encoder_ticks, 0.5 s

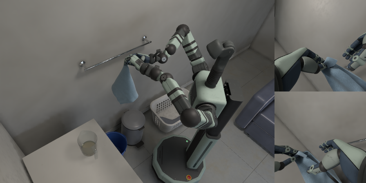R joints 141 37 69 122 42 44 63, 545 -37 1349, 58 81 -1, 81 -58 0, 70, tips 13 -2 105, 18 80 105, 3 82 105, -10 82 102. L joints 144 36 71 104 29 17 -42, 567 23 1393, 67 -38 -64, -56 32 -77, 0, tips 15 -32 105, 18 -44 106, 2 -42 105, -11 -39 103. Torso joints 780. Camera 472 939 2191, 2 -66 -75, -99 -11 8
3650,2469,2835,3441,2528,2547,2760,70,13,-2,105,18,80,105,3,82,105,-10,82,102,3687,2456,2853,3231,2379,2246,1574,0,15,-32,105,18,-44,106,2,-42,105,-11,-39,103,780

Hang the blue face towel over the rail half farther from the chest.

3601,2352,2834,3308,2489,2547,2742,53,13,7,104,18,71,105,3,72,105,-10,72,102,3688,2456,2853,3232,2380,2246,1574,0,17,-64,88,15,-23,96,4,-34,100,-10,-39,102,780
